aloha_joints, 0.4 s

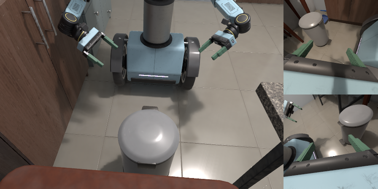R joints -7 27 0 100 83 -72 111, 371 -210 521, 27 81 -52, 92 -38 -10, 110. L joints -28 6 25 109 75 -77 68, 261 249 478, 47 -71 -52, -88 -33 -35, 110. Torso joints 36. Camera 1063 -14 1085, -65 -4 -76, -8 100 1
[-0.494, 0.098, 0.432, 1.902, 1.314, -1.346, 1.187, 1.00, -0.118, 0.475, 0.005, 1.739, 1.447, -1.253, 1.938, 1.00, 0.036]

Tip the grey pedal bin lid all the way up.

[-0.496, 0.098, 0.434, 1.909, 1.314, -1.348, 1.193, 1.00, -0.119, 0.475, 0.008, 1.746, 1.446, -1.256, 1.944, 1.00, 0.017]
